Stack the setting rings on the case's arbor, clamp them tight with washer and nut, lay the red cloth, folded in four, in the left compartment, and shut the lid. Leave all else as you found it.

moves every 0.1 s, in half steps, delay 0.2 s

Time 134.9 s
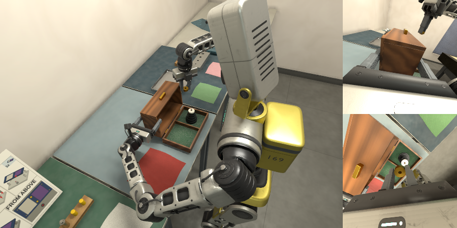C547 R509667453501600500591499542028e570614490 L464682422546500589589492454091e472670310

R516518485500464500500
R516524485500464500500
R513530487500464500500
R513534489500464500500
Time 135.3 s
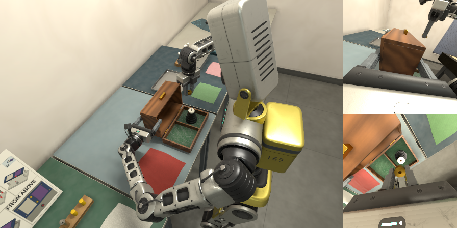C547 R513670449500600500576500565028e571615490 L464682422546500589589492454091e472670310

R510538492500464500500
R508542494500462500500
R503542497500462500500
R500542498500464500500
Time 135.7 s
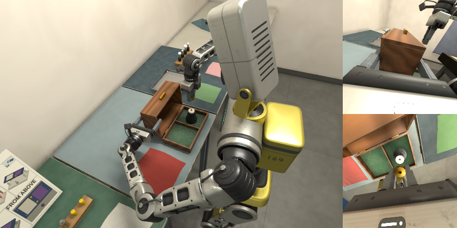C547 R515678447500600500554500584028e572617491 L464682422546500589589492454091e472670310

R500544500500464500500e490506500
R500544500500466500500e493504503
R500534500500474502500
R502524500500482500500
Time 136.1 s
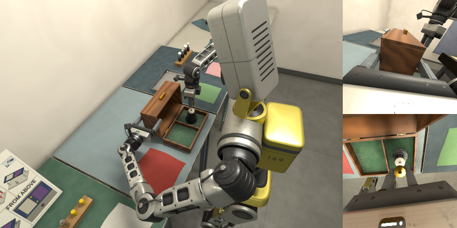C547 R516688446501600500528499596028e570620491 L464682422546500589589492454091e472670310

R502512500
R500502500500498500500
hold
hold
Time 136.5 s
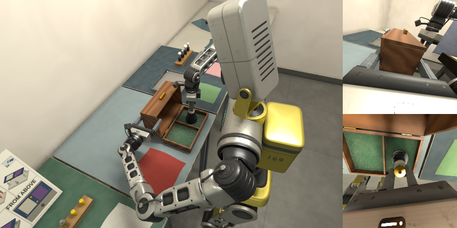C547 R516694446500600500514499599028e569621491 L464682422546500589589492454091e472670310

hold
R498502502
R496502501
R498502502
hold
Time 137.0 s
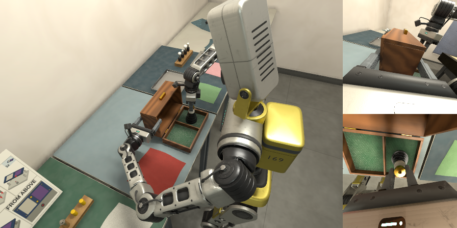C547 R515694446500600500514500599028e568621491 L464682422546500589589492454091e472670310

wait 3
R500502500
hold
R500502500
R500502500
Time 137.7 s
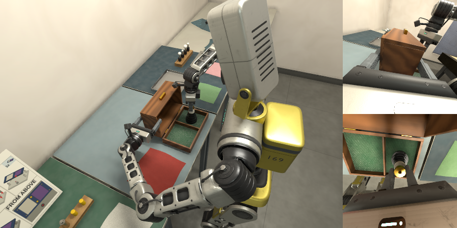C547 R515694446500600500514500599028e568621491 L464682422546500589589492454091e472670310

R502502500
R502502500
hold
R500502500
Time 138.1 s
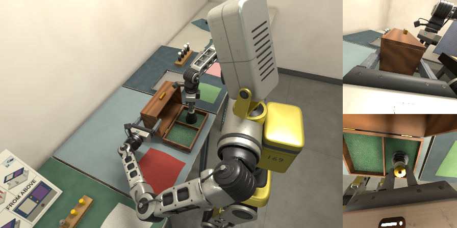C547 R515695446500600500514500599028e568621491 L464682422546500589589492454091e472670310

hold
hold
R500500500
R500502500
hold
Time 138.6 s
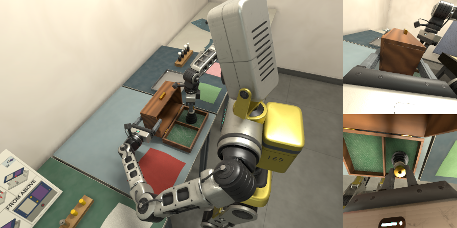C547 R515695446500600500514500599028e568621491 L464682422546500589589492454091e472670310

hold
hold
R500500500
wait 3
R500502500
R500504500500512500500
R500504500500534500500
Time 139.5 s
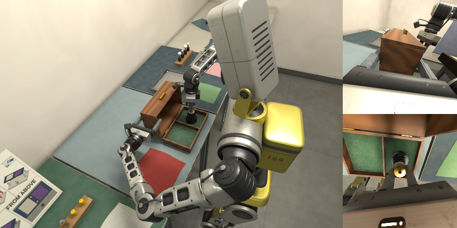C547 R515696446500600500514500599028e568621491 L464682422546500589589492454091e472670310

R500502500500552502500
R500502500500564502500
R500502500500572500500
R500502500500574500500
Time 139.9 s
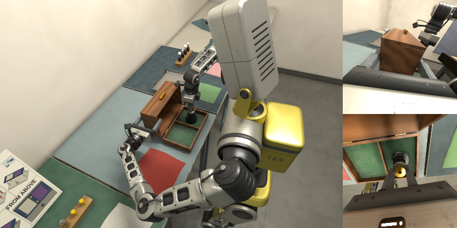C547 R515696446500600500542500591028e568622491 L464682422546500589589492454091e472670310

R500502500500574500500
R498502500500572500500
R498502500500572500500
R498502498500574500500
